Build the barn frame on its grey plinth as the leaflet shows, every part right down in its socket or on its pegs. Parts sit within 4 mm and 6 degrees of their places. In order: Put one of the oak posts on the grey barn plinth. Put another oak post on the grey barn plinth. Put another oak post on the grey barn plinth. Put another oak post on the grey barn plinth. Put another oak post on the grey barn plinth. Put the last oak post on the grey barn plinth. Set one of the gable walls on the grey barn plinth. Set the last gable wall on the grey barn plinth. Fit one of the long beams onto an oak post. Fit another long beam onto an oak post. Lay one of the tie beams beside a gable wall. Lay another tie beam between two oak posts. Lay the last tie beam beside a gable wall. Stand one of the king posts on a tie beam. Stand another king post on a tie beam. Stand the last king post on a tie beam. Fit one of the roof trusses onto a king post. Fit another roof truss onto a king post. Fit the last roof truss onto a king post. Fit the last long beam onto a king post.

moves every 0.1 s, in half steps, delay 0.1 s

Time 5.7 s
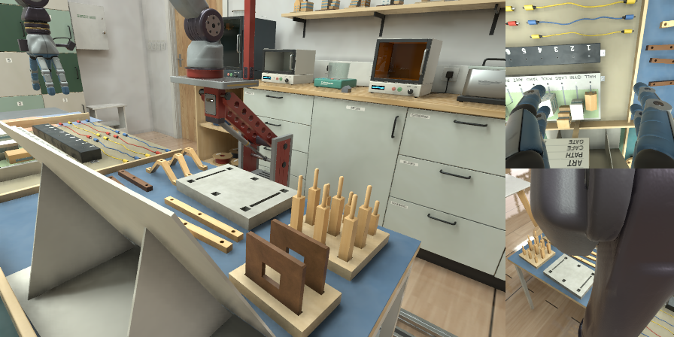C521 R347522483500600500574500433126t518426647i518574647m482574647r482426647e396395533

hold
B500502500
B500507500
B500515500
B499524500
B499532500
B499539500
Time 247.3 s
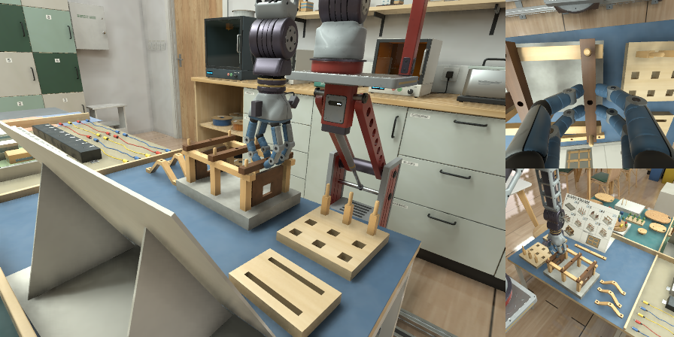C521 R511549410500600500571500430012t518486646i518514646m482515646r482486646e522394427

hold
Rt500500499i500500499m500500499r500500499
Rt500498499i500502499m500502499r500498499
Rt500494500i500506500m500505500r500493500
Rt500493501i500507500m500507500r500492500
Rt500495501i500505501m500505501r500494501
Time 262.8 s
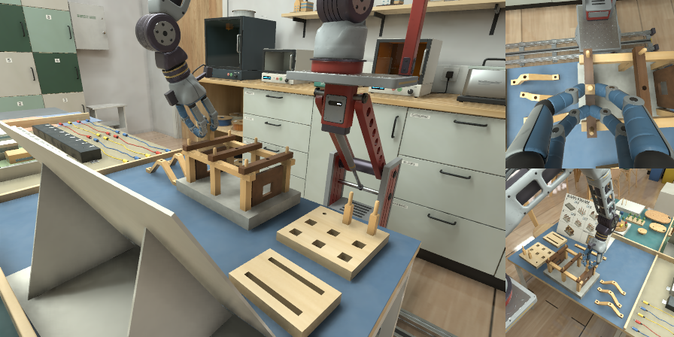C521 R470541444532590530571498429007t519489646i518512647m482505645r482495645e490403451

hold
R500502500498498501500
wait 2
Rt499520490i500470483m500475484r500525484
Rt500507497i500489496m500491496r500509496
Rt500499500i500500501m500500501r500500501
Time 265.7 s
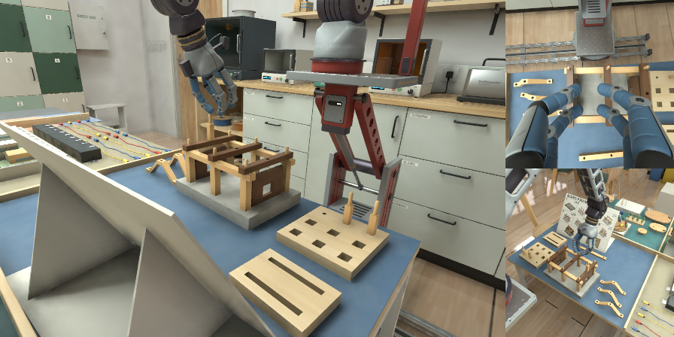C521 R483524434531590531572499431022t519481646i518519646m482519646r482481647e504388448

R579502445
R582502446
R582502443500502500500
R581504441
R579504443
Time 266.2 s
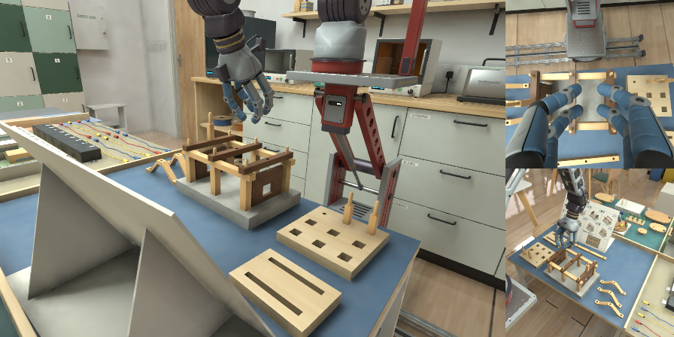C521 R504524420531590531572500431022t519481646i518519646m482519646r482481647e516387438

R577504442500500500500
R575502441
R576504438
R574518442
R573534447
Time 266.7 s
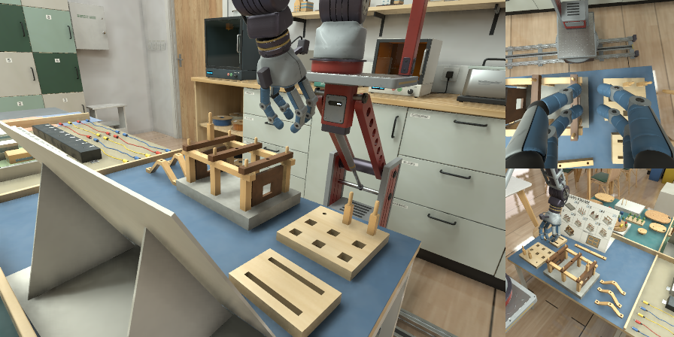C521 R524525405530590532572500431022t519481646i518519646m482519646r482481647e529388428

R570546453
R567550455
R563556458
R560558460
R552566466
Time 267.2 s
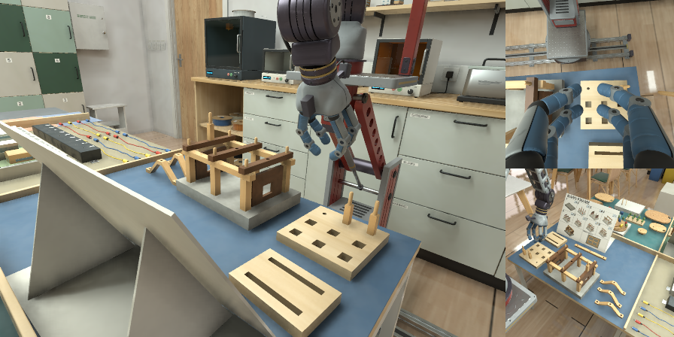C521 R542537392530590532572500431022t519481646i518519646m482519646r482481647e539398416

R542572472
R523584484
R508590497
R500574503
R500548500
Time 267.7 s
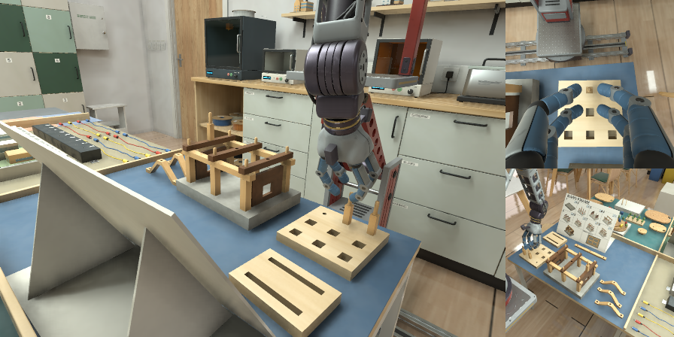C521 R551557387531590532572500431022t519481646i518519646m482519646r482481647e543415406

R500522500
hold
hold
hold
R500502500
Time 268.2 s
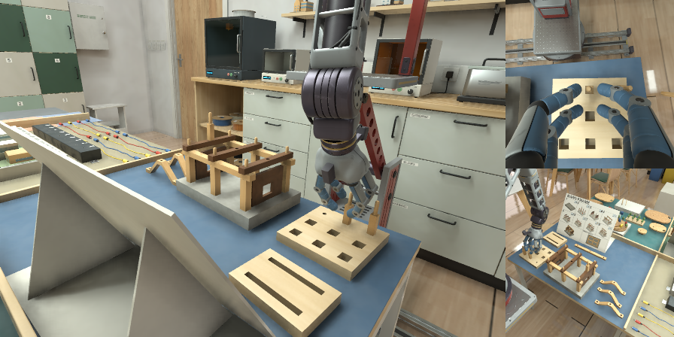C521 R551563387531590531572500430022t519481646i518519646m482519646r482481647e542420404

R500506500
R500508500
R500510500
R499510498
R499510498
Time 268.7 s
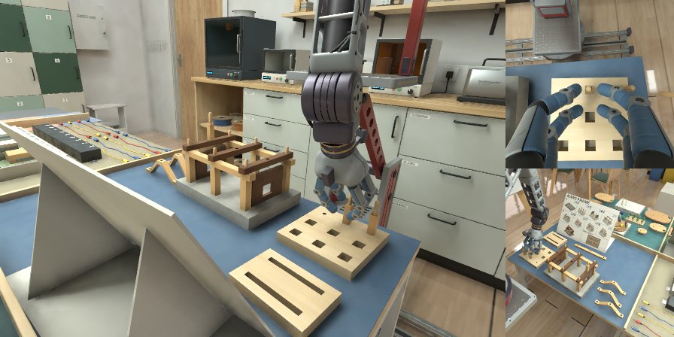C521 R551565387531590531572500430022t519481646i518519646m482519646r482481647e542421403

R498510501
R498512501
R498514501
R500512500
R500508500
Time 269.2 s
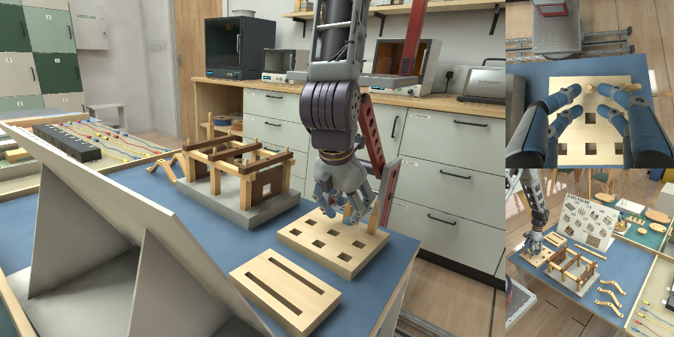C521 R551568387531590531572500430022t519481646i518519646m482519646r482481647e541424403

R500504500
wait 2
Rr500501500
Rt500504500i500496500m500496500r500504500
Rt500505500i500495500r500505500
Rm500495500r500505500
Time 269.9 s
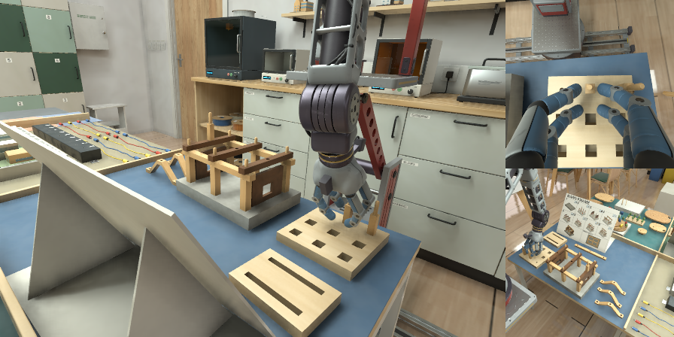C521 R551569387531590531572500430021t519482647i518519646m482518646r482482647e541425402

Rt500505500i500495500m500495500r500505500
Rt500505500i500495500m500495500r500505500
Rt500502500i500499500m500495500r500505500
Rt500499500m500495500r500505500
Ri500500499m500495500r500505500
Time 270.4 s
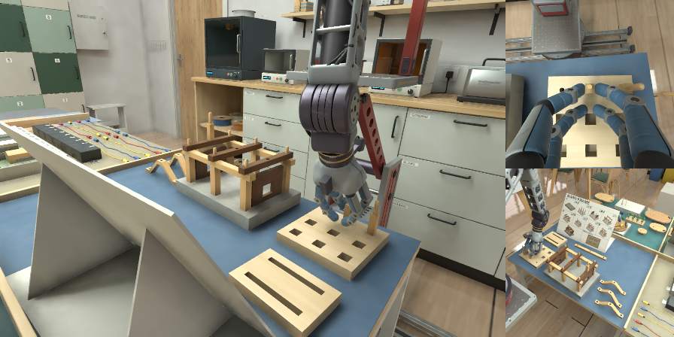C521 R551569387531590531572500430011t519487647i518515647m482511647r482490647e541425402

Rm500495500r500505500
Rt500504499i500496499m500497499r500503499
Rt500514494i500481492m500484491r500517491
Rt500523488i500468483m500471481r500529481
Rt500527485i500462477m500466476r500535475
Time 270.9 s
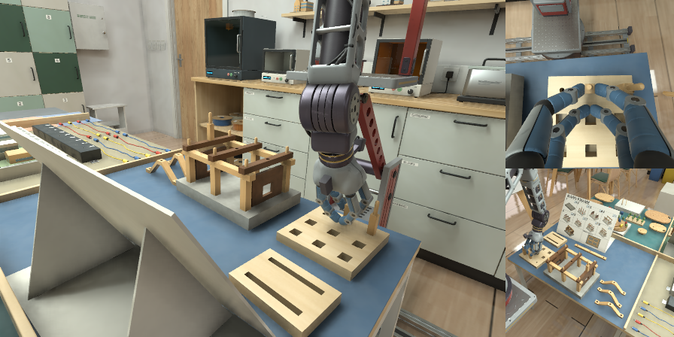C521 R551569387531590531572500430009t519488646i518513646m482506646r482495646e541425402

Ri500463477r500534476
hold
Rt500525486
R499496498
R499490498
R498486501
R500484503
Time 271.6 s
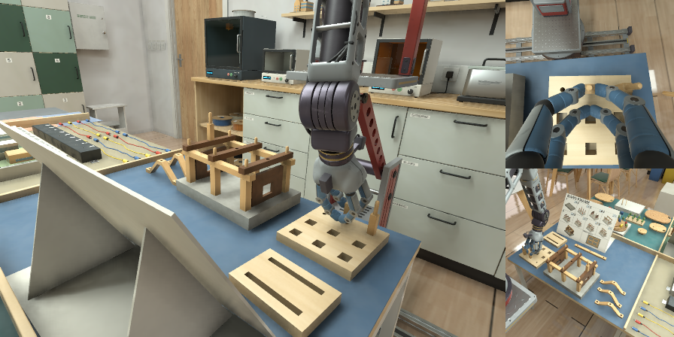C521 R551567387531590531572500430007t519489646i518512646m482505645r482496645e541424403

R501482502
R502470499
R502452496
R499430496
R498410497
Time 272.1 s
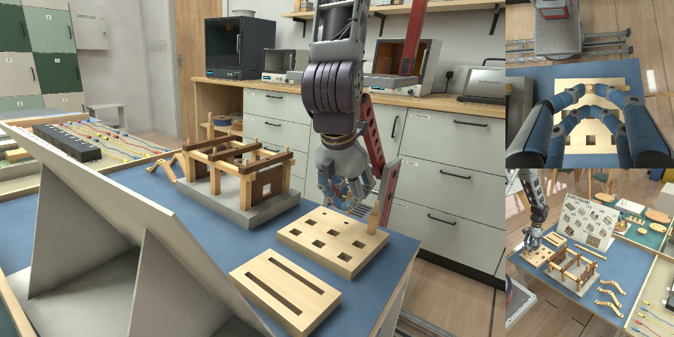C521 R551559386530590531572500430007t519489646i518512646m482505645r482496645e542418405

R496400498
R496400498
R485412504
R470428514
R447450526
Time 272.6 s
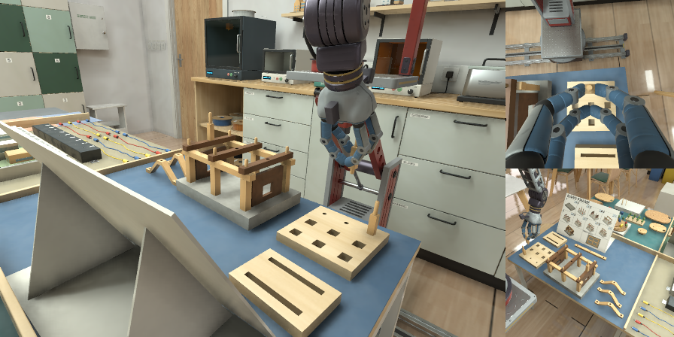C521 R549535387530590531572500430007t519489646i518512646m482505645r482496645e544399414

R427470537
R413480541
R407482540
R408484542
R412488546
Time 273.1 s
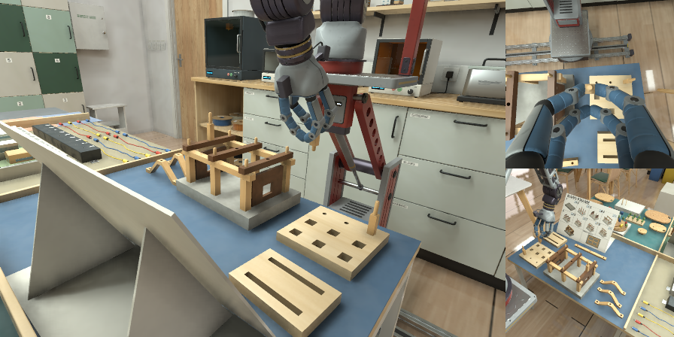C521 R528527396531590531572499430007t519489646i518512646m482505645r482496645e533392423

R417492553501498502500
R419496559
R421500562
R420502563
R423500563
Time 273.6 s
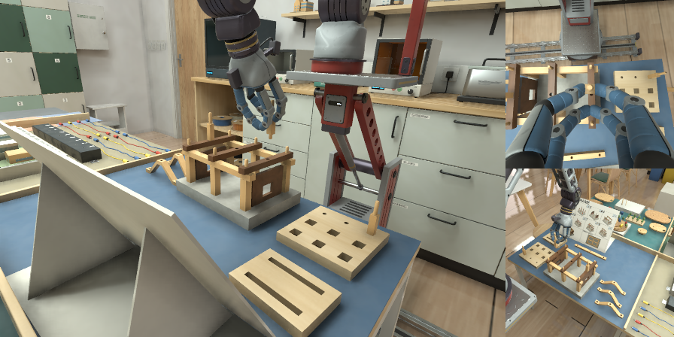C521 R507526411531590531572500431007t519489646i518512646m482505645r482496645e520391432

R425498564
R435510556
R443528545
R464540526
R486540511
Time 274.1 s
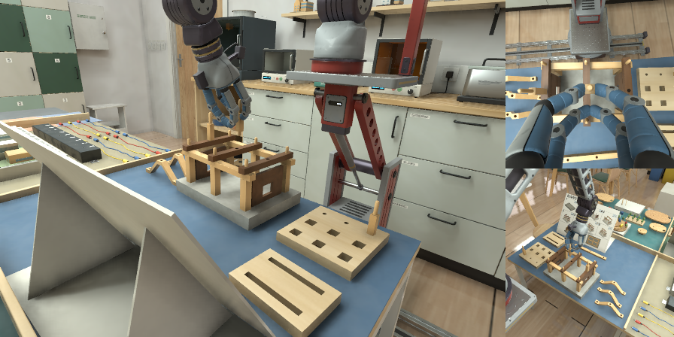C521 R490530424530590531572500431007t519489646i518512646m482505645r482496645e508392440

R498528501
hold
R500502500
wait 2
R502500499
R502502499499498498500
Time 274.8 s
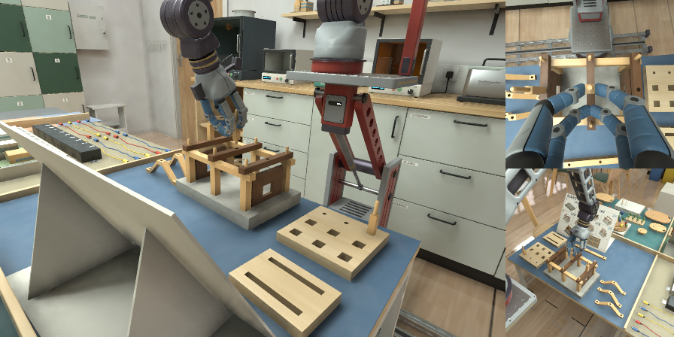C521 R489534425530590532572500431007t519489646i518512646m482505645r482496645e505397439

R503504500
R501504502
hold
R500504500
hold
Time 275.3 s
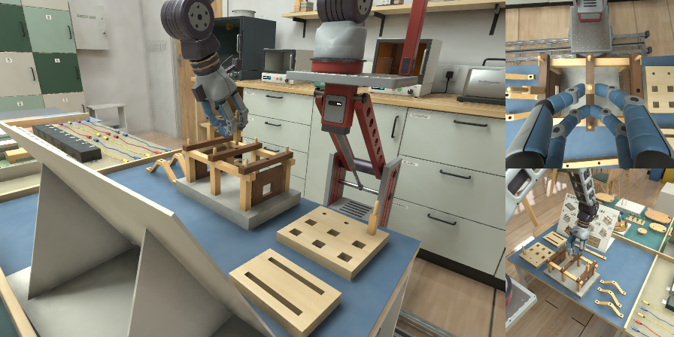C521 R489535425530590531573499432007t519489646i518512646m482505645r482496645e504397439

R500504500
R500504500
R499506498
R499504498
R500504500
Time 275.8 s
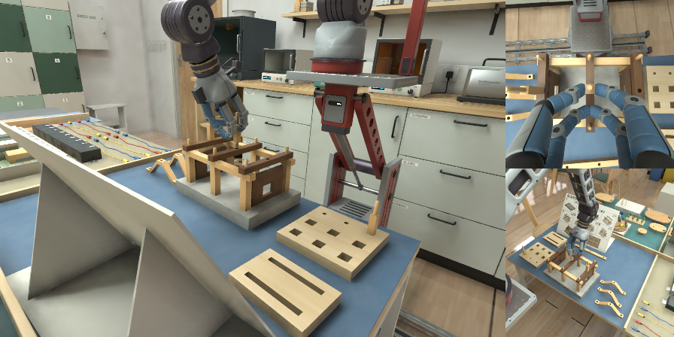C521 R489536425530590531573499432007t519489646i518512646m482505645r482496645e504398438

R500504500
R500504500
R500504500
hold
R500504500
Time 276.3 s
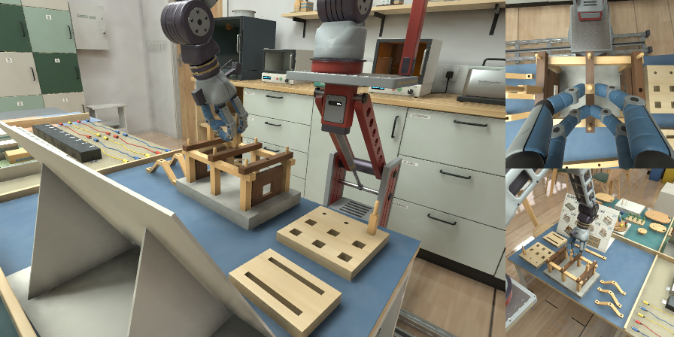C521 R489537425530590531573499432007t519489646i518512646m482505645r482496645e504399438

hold
R500504500
R500504500
R500504500
R500504500
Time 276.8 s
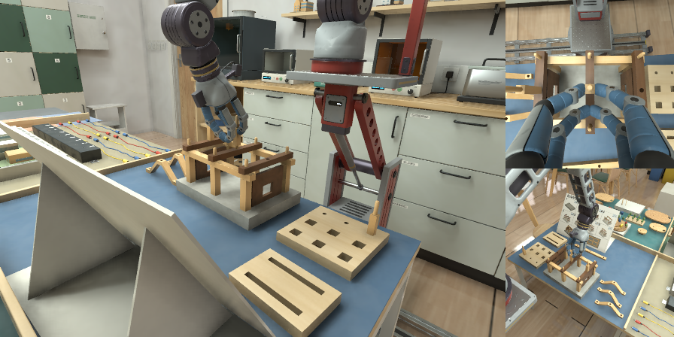C521 R489538425530590531573499432007t519489646i518512646m482505645r482496645e503399438

R500504500i501463476
R500504500
R500504500
R500504500
R500504500
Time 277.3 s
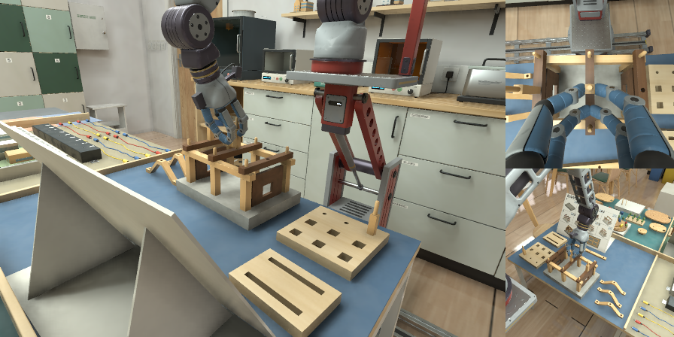C521 R489539425530590531573499432007t519489646i518512646m482505645r482496645e503400437

R500504500
R500504500
R500504500
hold
R500504500
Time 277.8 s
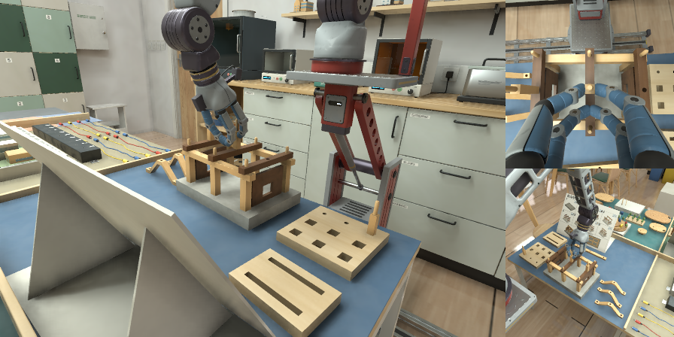C521 R489540425530590531573499432007t519489646i518512646m482505645r482496645e503401437

hold
R500500500t499524487i501463477
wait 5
Rt500523488i501465478m500469479r500532478
Rt500512495i500481491m500484491r500517491
Rt500499500i500499500m500499500r500501500
R499502498i500501500m500501500r500499500
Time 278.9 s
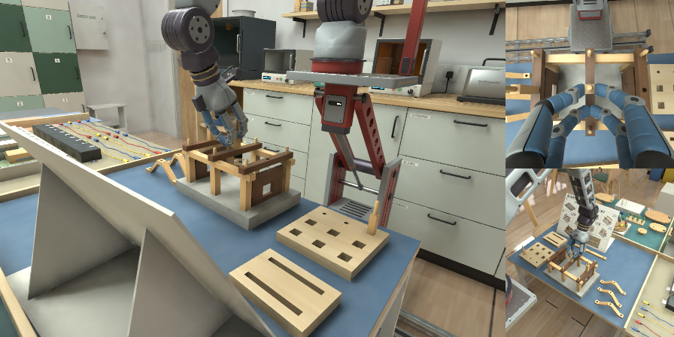C521 R489540425530590532573499432008t518488646i518513646m482506645r482495646e503401437

hold
Rt500500499m500500499r500500499
Rt500499499i500501499m500501499r500499499
Rt500495500i500505500m500505500r500495500
Rt500492500i500508500m500510501r500489500
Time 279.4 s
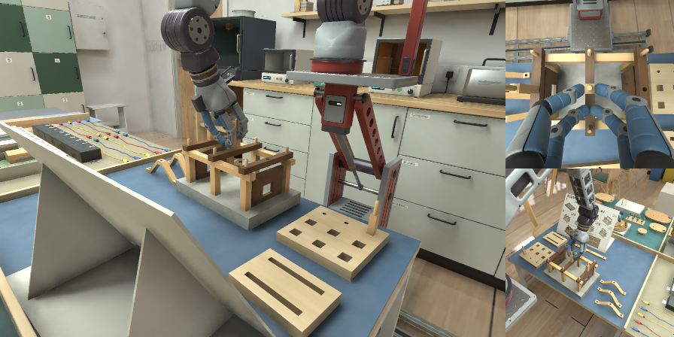C521 R489540425530590531573499432013t518486646i518515646m482508645r482493646e503401437

Rt500494501i500506501r500489501
Rt500498501i500502501m500507501
Ri500499500
Ri500498500m500502500
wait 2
R500476500
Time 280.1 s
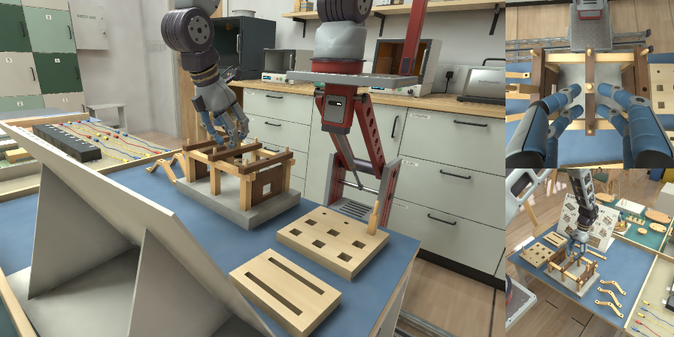C521 R489540425530590531573499432023t518481647i518520647m482518646r482482646e503401437

R502452499
R504428499
R508424497
R527440486
R551466470
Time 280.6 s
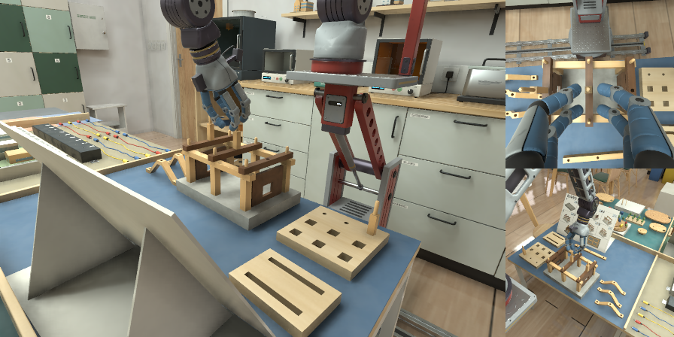C521 R490528425530590531573499432023t518481647i518519647m482519646r482482646e507392441

R568488457
R575498453500502500500
R580506453
R580504453
R581502451502502499500
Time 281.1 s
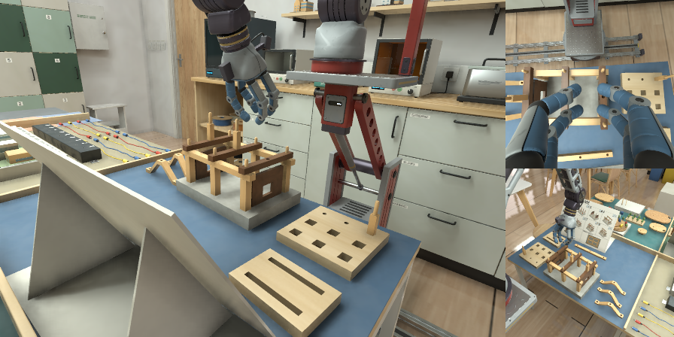C521 R506524415530590531573500431023t518481647i518519647m482519646r482482646e518387435

R581502451
R580508450
R577514452
R571524452
R570532450
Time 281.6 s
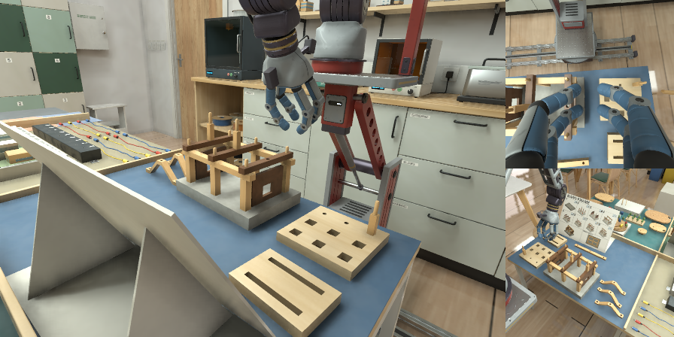C521 R527525402530590532572500431023t518481647i518519647m482519646r482482646e531389426

R566538448
R567540450
R567542452
R568542454
R567542452
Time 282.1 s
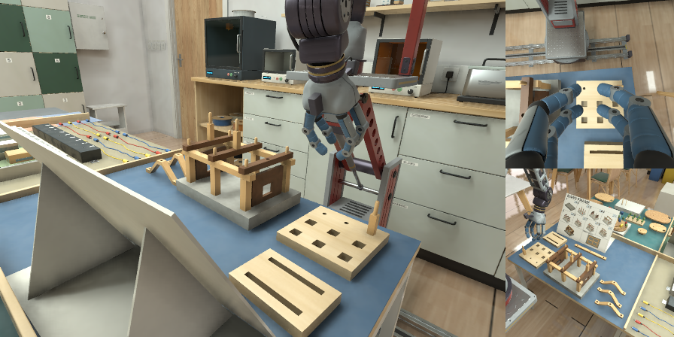C521 R545535389530590532572500431023t518481647i518519647m482519646r482482646e541398415

R564544449
R553554458
R539564469
R520576484
R507580492
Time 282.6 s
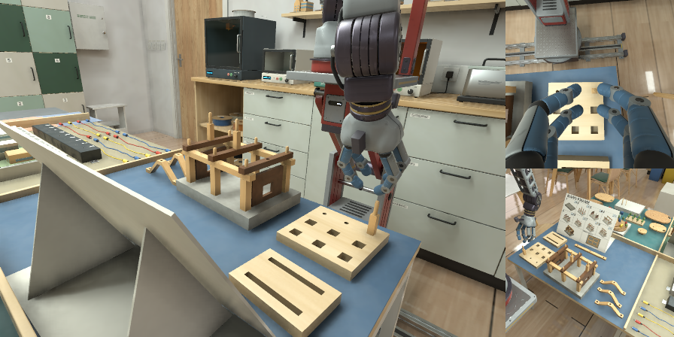C521 R560548378530590532572500431023t518481647i518519647m482519646r482482646e550411406

R497568500
R497548500
R500524500
hold
hold
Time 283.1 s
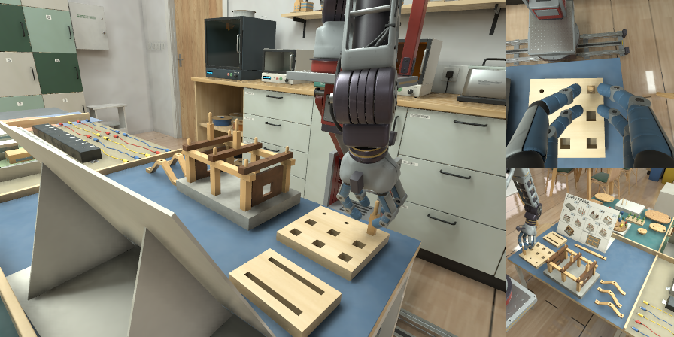C521 R560563377531590532572500431023t518481647i518519647m482519646r482482646e550423401

hold
hold
R500504500
R500508500
R500510500
R500512500
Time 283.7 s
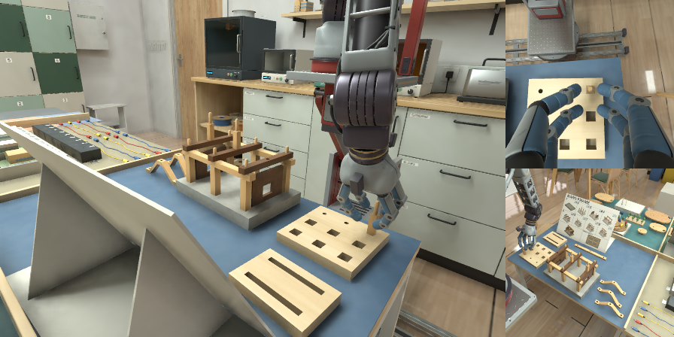C521 R561564377531590532572500431023t518481647i518519647m482519646r482482646e550424401

R500512500
R500512500
R500510500
R502512499
R502512499
